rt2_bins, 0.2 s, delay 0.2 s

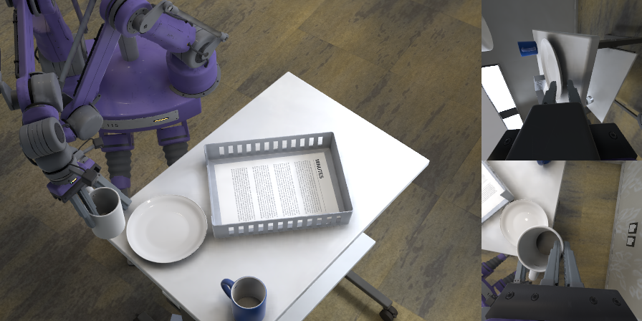R 527 -92 985, 22 22 -95, 71 -71 0, 7. L 372 -42 811, 59 69 -42, -27 -32 -91, 21. Camera 1371 132 2225, -61 7 -79, 15 99 -2

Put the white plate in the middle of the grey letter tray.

0 128 128 128 128 128 128 255 135 135 126 128 128 128 189
